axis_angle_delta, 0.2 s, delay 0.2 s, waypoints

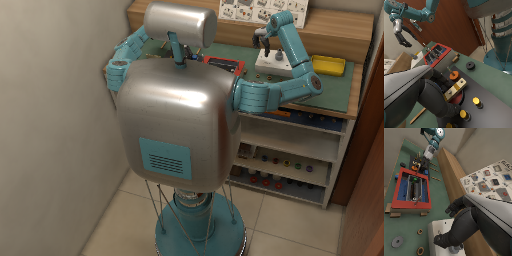R 570 -171 965, 0 0 -100, 71 71 0, 60, tips 15 9 124, 21 84 126, 4 84 125. L 581 229 844, -5 1 -100, 15 99 0, 47, tips 15 -15 124, 21 -78 126, 4 -76 125. Base. Camera -765 -413 1984, 60 29 -74, 32 -94 -10

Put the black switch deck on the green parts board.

right position: 0.0 0.0 0.0; rotation: 0.38 0.70 -0.60 0.2; gripper: 6.0; thumb: 0.0 0.0 0.0; index: 0.0 -0.1 0.0; middle: 0.0 0.0 0.0
left position: 0.0 0.0 -0.6; rotation: 0.55 -0.30 -0.78 0.1; gripper: 3.2; thumb: 0.3 -2.7 -0.6; index: 0.0 1.8 -0.4; middle: 0.0 0.9 -0.3
